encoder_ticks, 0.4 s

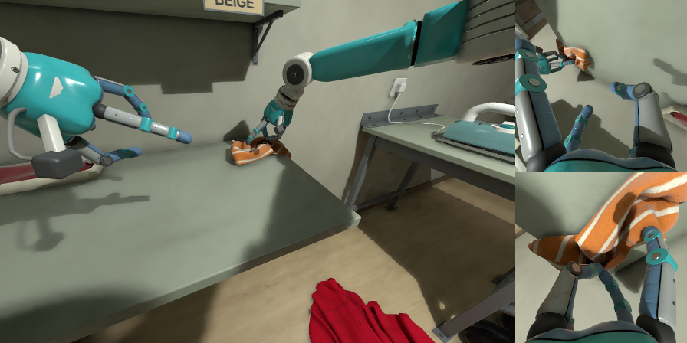R joints 70 43 -73 67 73 -49 19, 663 -222 821, 46 20 -87, 80 33 50, 0, tips 0 -7 121, 76 0 121, 0 4 119, -75 0 122. L joints 47 40 -48 128 32 -75 44, 464 69 929, 62 -45 -64, -52 38 -76, 40, tips 0 27 123, 96 0 109, 0 -26 123, -93 0 111. Torso joints 407. Base. Head -18 32. Camera 162 -28 1021, 81 -26 -53, -31 -95 0
2846,2537,1216,2810,2882,1491,2269,0,0,-7,121,76,0,121,0,4,119,-75,0,122,2586,2500,1507,3503,2411,1192,2554,40,0,27,123,96,0,109,0,-26,123,-93,0,111,407,0,0,2048,1843,2412

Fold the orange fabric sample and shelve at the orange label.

2863,2560,1219,2878,2863,1459,2325,0,0,16,102,76,0,121,0,-24,93,-76,0,122,2585,2500,1506,3502,2410,1193,2554,40,0,26,123,97,0,109,0,-26,123,-96,0,108,407,0,0,2048,1843,2411
